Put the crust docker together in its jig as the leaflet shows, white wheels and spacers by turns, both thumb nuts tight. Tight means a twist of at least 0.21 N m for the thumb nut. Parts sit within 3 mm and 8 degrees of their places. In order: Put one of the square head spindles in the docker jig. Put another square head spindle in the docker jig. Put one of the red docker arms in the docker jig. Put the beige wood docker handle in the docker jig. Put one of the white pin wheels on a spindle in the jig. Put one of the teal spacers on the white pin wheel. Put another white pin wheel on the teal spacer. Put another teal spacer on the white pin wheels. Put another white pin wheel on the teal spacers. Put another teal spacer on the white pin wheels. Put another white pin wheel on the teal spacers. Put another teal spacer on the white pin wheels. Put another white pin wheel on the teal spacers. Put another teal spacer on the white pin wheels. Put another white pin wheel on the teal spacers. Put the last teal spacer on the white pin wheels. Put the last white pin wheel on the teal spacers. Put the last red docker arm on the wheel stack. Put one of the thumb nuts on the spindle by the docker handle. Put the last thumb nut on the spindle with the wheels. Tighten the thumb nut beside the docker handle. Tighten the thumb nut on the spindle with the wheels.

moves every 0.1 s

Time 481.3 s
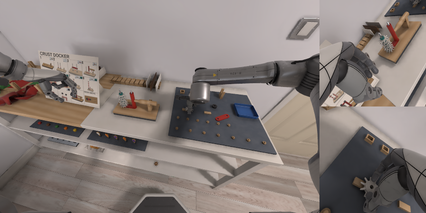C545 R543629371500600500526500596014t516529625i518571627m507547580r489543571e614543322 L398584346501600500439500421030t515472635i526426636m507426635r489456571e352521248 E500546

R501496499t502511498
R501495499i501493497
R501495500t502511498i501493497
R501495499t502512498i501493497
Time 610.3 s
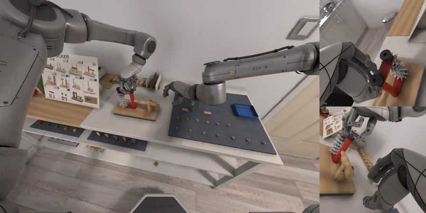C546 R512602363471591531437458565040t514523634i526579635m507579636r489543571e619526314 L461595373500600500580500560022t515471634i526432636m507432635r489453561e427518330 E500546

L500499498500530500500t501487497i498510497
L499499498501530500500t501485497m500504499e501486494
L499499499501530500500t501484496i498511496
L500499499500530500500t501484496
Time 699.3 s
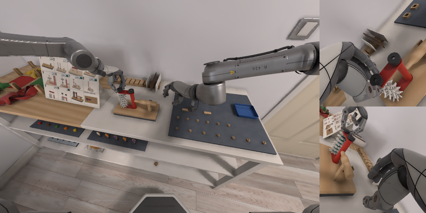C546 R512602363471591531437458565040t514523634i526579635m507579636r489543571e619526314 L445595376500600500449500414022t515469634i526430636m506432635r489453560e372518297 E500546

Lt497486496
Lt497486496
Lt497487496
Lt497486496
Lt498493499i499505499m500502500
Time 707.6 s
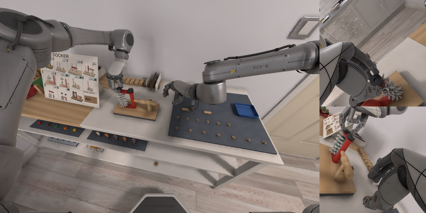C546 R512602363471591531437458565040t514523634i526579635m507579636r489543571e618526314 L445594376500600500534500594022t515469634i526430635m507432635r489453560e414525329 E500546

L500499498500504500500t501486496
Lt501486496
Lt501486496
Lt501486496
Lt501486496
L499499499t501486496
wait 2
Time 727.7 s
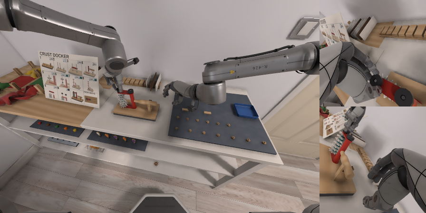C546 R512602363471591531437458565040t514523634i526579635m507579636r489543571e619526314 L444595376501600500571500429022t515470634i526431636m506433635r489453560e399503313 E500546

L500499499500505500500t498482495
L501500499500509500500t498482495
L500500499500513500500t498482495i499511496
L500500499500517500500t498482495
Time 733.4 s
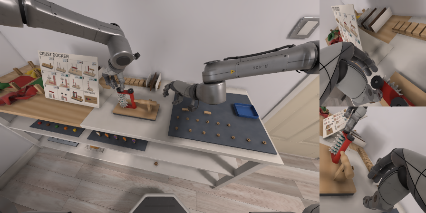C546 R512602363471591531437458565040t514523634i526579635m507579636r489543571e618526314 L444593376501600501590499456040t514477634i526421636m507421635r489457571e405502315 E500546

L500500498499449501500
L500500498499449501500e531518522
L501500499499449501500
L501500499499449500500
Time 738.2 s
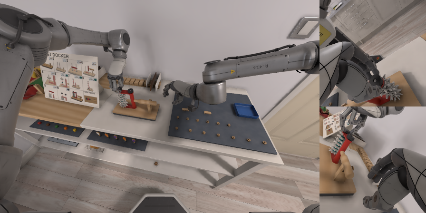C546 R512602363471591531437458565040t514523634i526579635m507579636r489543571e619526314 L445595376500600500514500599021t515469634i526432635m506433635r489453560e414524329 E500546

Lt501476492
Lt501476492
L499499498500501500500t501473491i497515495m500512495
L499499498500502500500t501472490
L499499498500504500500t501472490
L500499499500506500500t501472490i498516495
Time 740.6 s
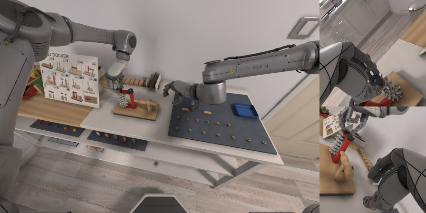C546 R512602363471591531437458565040t514523634i526579635m507579636r489543571e619526314 L445595375500600500549500587020t515469634i526432635m506433635r489453560e417520329 E500546

L500499499500510500500t500472490
L500499499500508500500t500472490
L500499499501506500500t500472490
L500499498501504500500t500472490m500511495
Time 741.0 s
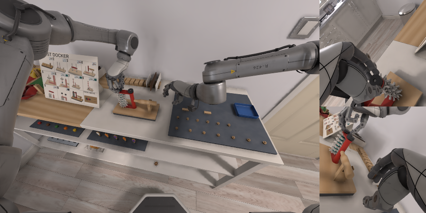C546 R512602363471591531437458565040t514523634i526579635m507579636r489543571e619526314 L445595376500600500558500582020t515469634i526432635m506433635r489453560e418519329 E500546

Lt500472490
Lt500472490
Lt499472490
Lt499472490
L500499499500502500500t499472490
L500499499500504500500t499472490
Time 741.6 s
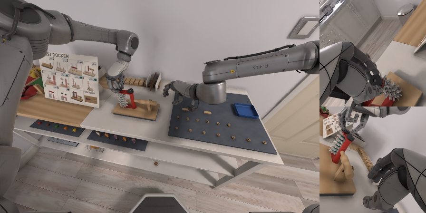C546 R512602363471591531437458565040t514523634i526579635m507579636r489543571e619526314 L445595376500600500559500580020t515469634i526432635m506433635r489453560e418519328 E500546

L500499499500507500500t499472490
L500499499500510500500t499472490
L499499498500512500500t499472490
L499499498500514500500t499472490i497517494
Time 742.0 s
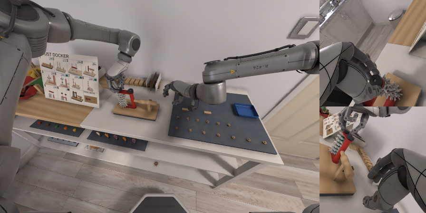C546 R512602363471591531437458565040t514523634i526579635m507579636r489543571e619526314 L445595376500600500568500573020t515469634i526432635m506433635r489453560e418517328 E500546

L500499499500515500500t499472490
L500499499501513500500t499472490
L500498498501510500500t499472490
L500499498500508500500t499472490
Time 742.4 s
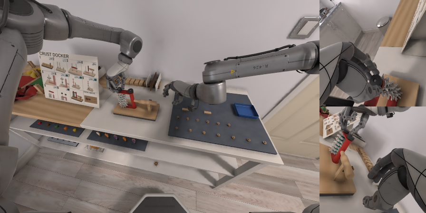C546 R512602363471591531437458565040t514523634i526579635m507579636r489543571e619526314 L445595375500600500581500559020t515469634i526432635m506433635r489453560e418515327 E500546

L500499499500505500500t499472490m500511496
Lt499472490
L500499499500501500500t499472490
Lt499472490
Lt498472490
Lt498472490
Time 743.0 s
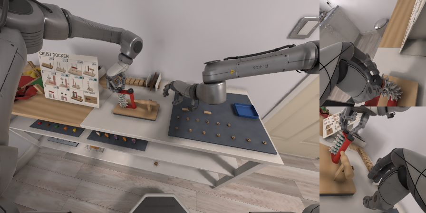C546 R512602363471591531437458565040t514523634i526579635m507579636r489543571e619526314 L445595376500600500583500556020t515469634i526432635m506433635r489453560e418515327 E500546

L499499498500502500500t498472490
L499499498500504500500t498472490
L500499499501507500500t498472490
L500499499501510500500t498472490
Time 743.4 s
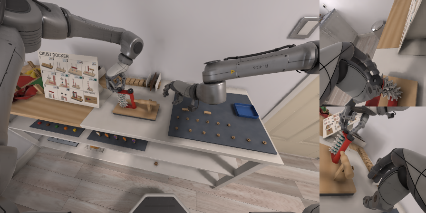C546 R512602363471591531437458565040t514523634i526579635m507579636r489543571e618526314 L445595376500600500586500550020t515469634i526432635m506433635r489453560e418514327 E500546

L500499499500514500500t498472490e502493498
L500499499500516500500t498472490
L500499499500516500500t498472490
L500498499500514500500t498472490
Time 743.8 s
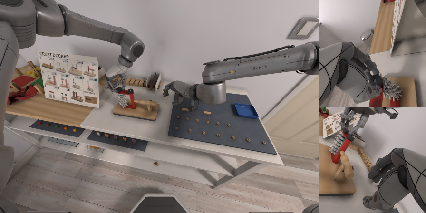C546 R512602363471591531437458565040t514523634i526579635m507579636r489543571e618526314 L445595376500600500595500531020t515469634i526432635m506433635r489453560e418511325 E500546

L500499498500511500500t498472490
L500499498501509500500t498472490
L500499499501506500500t498473490
L500499499t498472490
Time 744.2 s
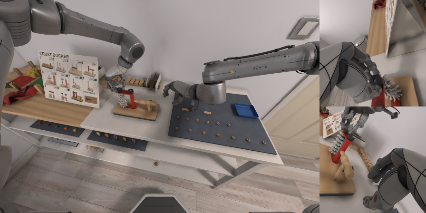C546 R512602363471591531437458565040t514523634i526579635m507579636r489543571e619526314 L445595376500600500598500521020t515469634i526432635m506433635r489453560e417509324 E500546

Lt498472490i496518493
Lt498472490
Lt497472490
L500499498500502500500t497472490
L500499499500503500500t497472490
L500499499500505499500t497472490
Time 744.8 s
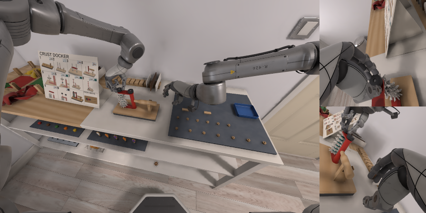C546 R512602363471591531437458565040t514523634i526579635m507579636r489543571e619526314 L445595375500600500598500519021t515469634i525432635m506433635r489453560e417509324 E500546

L500499499500508499500t497472490
L499499498500510500500t497473490m501511495
L499499498500512500500t497473490
L500499499500512500500t497472490
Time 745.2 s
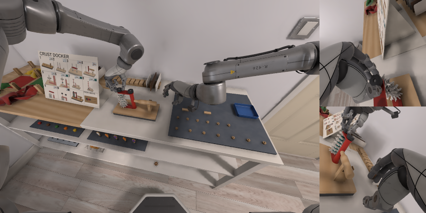C546 R512602363471591531437458565040t514523634i526579635m507579636r489543571e619526314 L444595375500600500600500507021t515469634i525432635m507433635r489453560e415508323 E500546

L500498499500511500500t497472490i498518494m500510496
L500499499501509500500t496472490
L500499499501506500500t496472490
L500498499500504500500t496472490
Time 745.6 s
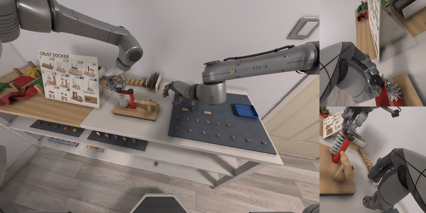C546 R512602363471591531437458565040t514523634i526579635m507579636r489543571e619526314 L444595376500600500600500495021t515469634i525432635m507433635r489453560e414507322 E500546

Lt496472490
L500499499t496472490
Lt496472490
Lt496472490
L500499499500502500500t496473490
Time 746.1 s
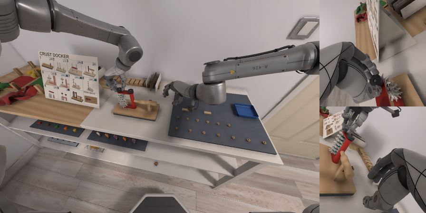C546 R512602363471591531437458565040t514523634i526579635m507579636r489543571e619526314 L444595376500600500600500493021t515469634i525432635m507433635r489453560e414507322 E500546

L500499499500505500500t496473490
L500499499501509500500t496473490
L500499499501512499500t496473490
L500499498500515499500t496473490
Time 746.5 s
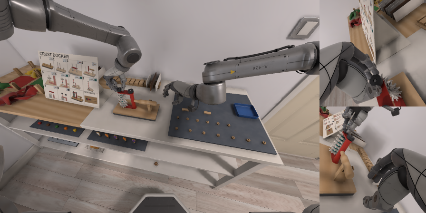C546 R512602363471591531437458565040t514523634i526579635m507579636r489543571e618526314 L444595376500600500598500481021t515469634i525432635m507433635r489453560e412506321 E500546

L500499499500518500500t496473490i497518493
L500499499500518500500t496473490
L500499498500516500500t496473490e493495494
L500499498500513500500t495472490i498518493
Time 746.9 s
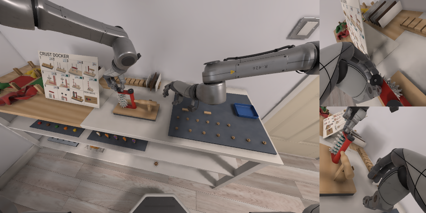C546 R512602363471591531437458565040t514523634i526579635m507579636r489543571e619526314 L444595376500600500591500458020t515469634i525431635m507434635r489453560e408503318 E500546

L500499499500510500500t495473490
L501499499500506500500t494481494i498515495m500505498
Lt494479493i498516494m500505498
L501499499t494476491i497518493m500506497
Lt495473490i497519492m499508496
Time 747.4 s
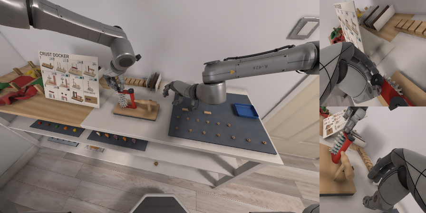C546 R512602363471591531437458565040t514523634i526579635m507579636r489543571e619526314 L444595376500600500588500452020t515468633i525431635m507435634r489453560e407503317 E500546

Lt497475491i497519493
Lt497488497i499509498m500504499
Lt500501500i501500500m501500500
Lm501499500
Lt500501500i500499500m500499500
Lt500501500m500499500
Lt500502500i500499500m500498500
Lt499505500i500496500m500494500r500501501
Lt499507500i500492499m500487499r500502505
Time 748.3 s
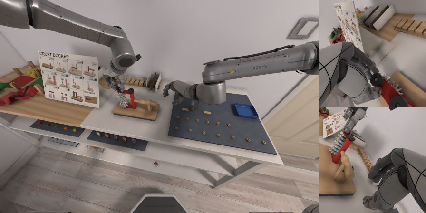C546 R512602363471591531437458565040t514523634i526579635m507579636r489543571e619526314 L444595376500600500588500452027t515472634i526427636m507430635r489454560e407503317 E500546

Lt499505500m500487499r500501506
Li500497500m500493500r501501506
Lm500500501r501501506
hold
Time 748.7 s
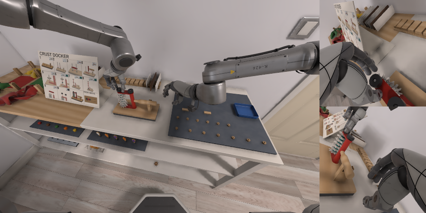C546 R512602363471591531437458565040t514523634i526579635m507579636r489543571e618526314 L444595376500600500588500452041t514477634i526421635m507419635r489456568e407503317 E500546

L499499499500497500500r500501503
L499498499500491500500
L500497499500483500500
L500497499500475500500r500500501
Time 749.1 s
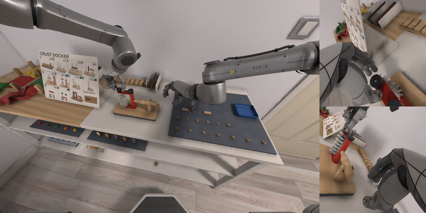C546 R512602363471591531437458565040t514523634i526579635m507579636r489543571e619526314 L444595376500600500593500463040t514477634i526421635m507421635r489457571e409503318 E500546

L500497499501467500500
L500498499500461500500
L500498499500457500500
L500499499500455500500e518519515
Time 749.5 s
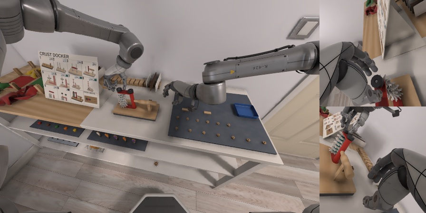C546 R512602363471591531437458565040t514523634i526579635m507579636r489543571e618526314 L444594375500600500599500517040t514477634i526421635m507421635r489457572e415508323 E500546

L500499499500455500500
L500499499500456500500
L499500499500456499500
L499500499500456499500
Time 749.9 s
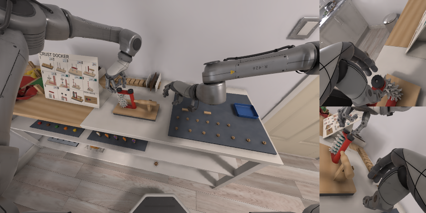C546 R512602363471591531437458565040t514523634i526579635m507579636r489543571e618526314 L445594375500600501568500573040t514477634i526421635m507421635r489457572e418516328 E500546

L499501499499455499500
L499502499499455499500
L499502499500459500500e489516501
L499502499500465500500
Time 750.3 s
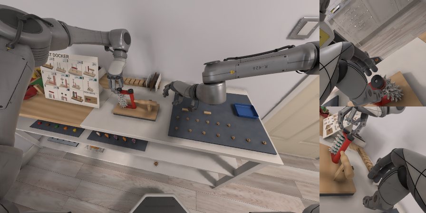C546 R512602363471591531437458565040t514523634i526579635m507579636r489543571e619526314 L445594375500600500511500599040t514477634i526421635m507421635r489457572e414524329 E500546

L499501498500473499500
L499501498501480499500
L500501499501488499500
L500500499
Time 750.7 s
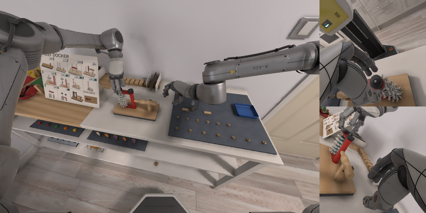C546 R512602363471591531437458565040t514523634i526579635m507579636r489543571e619526314 L445595376500600500480500598040t514477634i526421635m507421635r489457572e409526327 E500546

L500500499500499500500
Lt500501501i500501500
Lt500498501i500504500m500504500
Lt501496500i500505500m500505500
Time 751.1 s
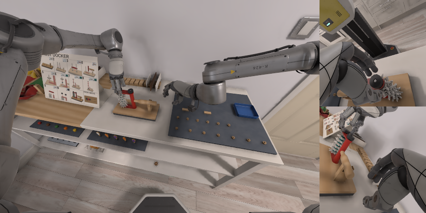C546 R512602363471591531437458565040t514523634i526579635m507579636r489543571e619526314 L445595376500600500479500598038t514477634i526423636m507423635r489457572e409526327 E500546

Lt501494500i500505500m500505500
Lt501495500i500505500m500505500
Lt501496500i500505500m500505500
Lt501496500i500505500m500505500
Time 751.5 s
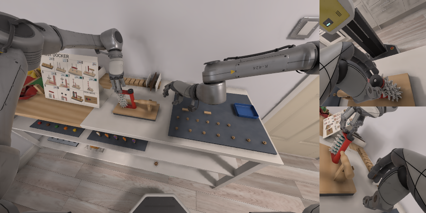C546 R512602363471591531437458565040t514523634i526579635m507579636r489543571e619526314 L445595376500600500479500598026t515472634i526429636m507429635r489457572e409526327 E500546

Lt500498500i500506500m500505500
Lt500500499i500501500m500505500
Lt501491498i499504499m500503499r500500499
Lt502476493i498510497m499508496r500500497
Lt504466488i497515494m499513493
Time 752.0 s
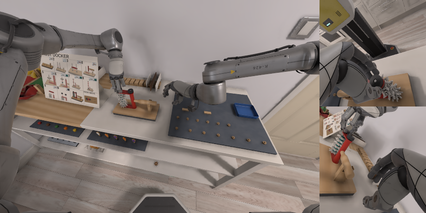C546 R512602363471591531437458565040t514523634i526579635m507579636r489543571e619526314 L445595376500600500479500598023t515470634i526431636m507432635r489456570e409526327 E500546

Lt503474491i498513495m499511494r500500497
Lt502474491i498515495m500512495r500500497
Lt502473491r500500497
Lt502473491i497516495m500513495r500500497
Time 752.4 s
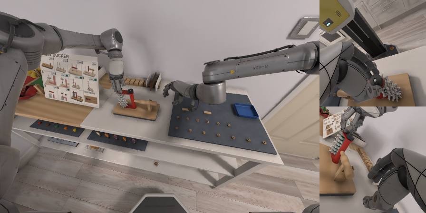C546 R512602363471591531437458565040t514523634i526579635m507579636r489543571e619526314 L445595376500600500479500598021t515469634i526431636m507432635r489456566e409526327 E500546

Lt503472490r500500497
Lt503471489r500499497
Lt503470489i498517494m499514494r500499497
Lt503469489
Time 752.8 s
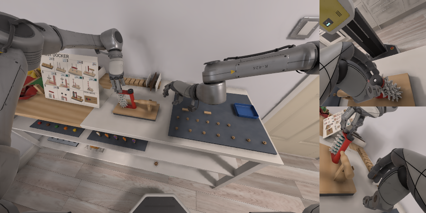C546 R512602363471591531437458565040t514523634i526579635m507579636r489543571e619526314 L445595376500600500479500598021t515469634i527432636m507433635r489455562e409526327 E500546

L500499498500501500500t503469488i497518494m499515493r500499498
L500499498500503500500t503467487m499515493
L500499499500506500500t504464485i496520493m499516492r500499499
L500498499500508500500t504464485r500499499
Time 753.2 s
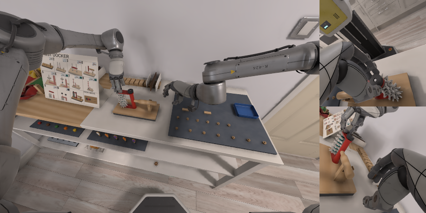C546 R512602363471591531437458565040t514523634i526579635m507579636r489543571e619526314 L445595376500600500485500599020t515468634i527431636m507433635r489454561e410526328 E500546

L500498498500510500500t503465485
L499499498501512500500t503469488i496519493m499514494
L499499499501512500500t502474491i496517494m500510496
L499499499500510500500t502471489i496519493m500511495
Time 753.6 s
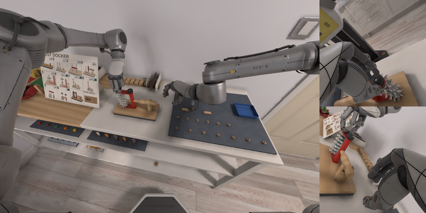C546 R512602363471591531437458565040t514523634i526579635m507579636r489543571e618526314 L445595376500600500501500600019t516468634i526431636m506435634r489454560e412525328 E500546

L500499499500508500500t503467487i496521492m500512495
L500499499500507500500t503465486i496522492m499513494
Lt503466485
Lt503466485m500512494
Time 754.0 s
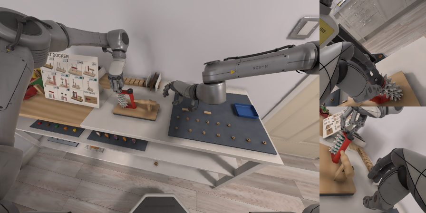C546 R512602363471591531437458565040t514523634i526579635m507579636r489543571e618526314 L445595376500600500508500600019t516468634i524430636m506436634r489454560e413525329 E500546

Lt503466485i498523491
Lt502466486
Lt502466486
Lt502466486m499511495
Lt502466486
Lt502466486
Lt502466486m500511495
Lt502466486
Lt502466486
Lt502466486
Lt502466486
Lt502466486
Lt502466486m500510495
Lt501466486
Lt501466486
Lt501466486
Lt501466486
Lt501466486
Lt501466486i496523491
Lt501466486
Lt501466486m500510496
Lt501466486
Lt501466486
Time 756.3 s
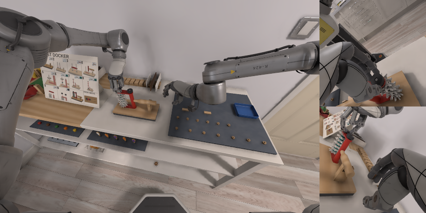C546 R512602363471591531437458565040t514523634i526579635m507579636r489543571e618526314 L445595376500600500508500600019t516468634i527431636m506436634r489454560e413525329 E500546

Lt500477492i497516495m500507497
Lt500494499i499504499m500502499
Lt500501500i500499500m500499500
hold
Li500499500m500499500
L499499498500501500500t500500499i500499500
Lt500503500i500497500m500496500
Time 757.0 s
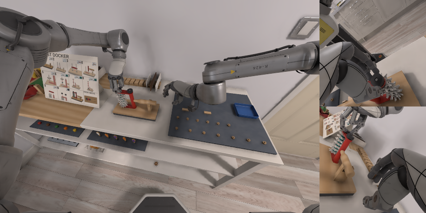C546 R512602363471591531437458565040t514523634i526579635m507579636r489543571e618526314 L445595376500600500509500600023t515470634i527428636m506434635r489454560e413525329 E500546

Lt499507500i499494499m500490500r500502504
Lt498509500i499492499m500484500r500503507
Lt498510500i499491499m500485500r500502508
Lt499505500i500494500m500492500r500501506
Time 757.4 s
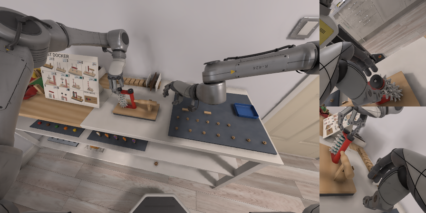C546 R512602363471591531437458565040t514523634i526579635m507579636r489543571e619526314 L445595376500600500509500600044t514479634i526420635m506419635r489457566e413525329 E500546

Lr500500504
Lm500501500r500500503
L502499499
L503498499500499500500
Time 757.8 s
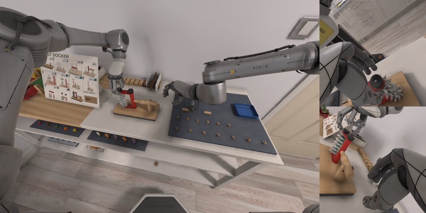C546 R512602363471591531437458565040t514523634i526579635m507579636r489543571e619526314 L445595376500600500509500600048t513481634i526417635m506417635r489457571e413525329 E500546

L506497498
L508497497500498501500
L510497497500498500500
L511498497500497500500
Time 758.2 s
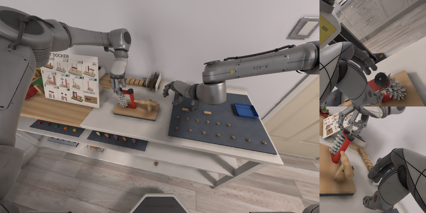C546 R512602363471591531437458565040t514523634i526579635m507579636r489543571e619526314 L448594375500600499506501600048t513481634i526417635m506417635r489457571e415525329 E500546

L513499496500497500500
L514499496500497500500
L514499496501497500500
L513499497501497500500
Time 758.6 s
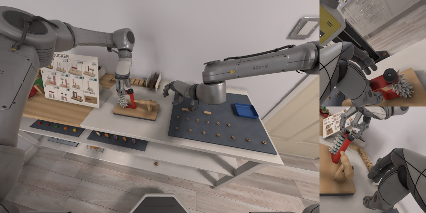C546 R512602363471591531437458565040t514523634i526579635m507579636r489543571e619526314 L454594374499600500502500600048t513481634i526417635m506417635r489457571e417525330 E500546

L512500497500497499500
L511500497500497499500e509502503
L509501497500498500500
L508500497500498500500
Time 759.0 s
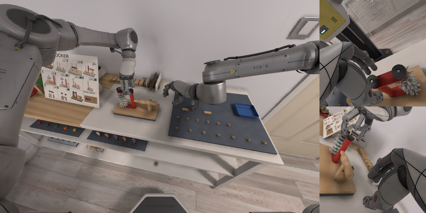C546 R512602363471591531437458565040t514523634i526579635m507579636r489543571e619526314 L459594374500600500498500600048t513481634i526417635m506417635r489457571e419524330 E500546

L505501497
L503501498
hold
hold
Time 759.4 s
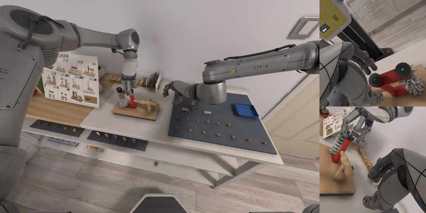C546 R512602363471591531437458565040t514523634i526579635m507579636r489543571e618526314 L461595373500600500497500600048t513481634i526417635m506417635r489457571e420524331 E500546

L499499497i500501500
L499499496t501496500i500504500m500503500
Lt501495500i500505500m500504500
L500499498i500505500m501504500
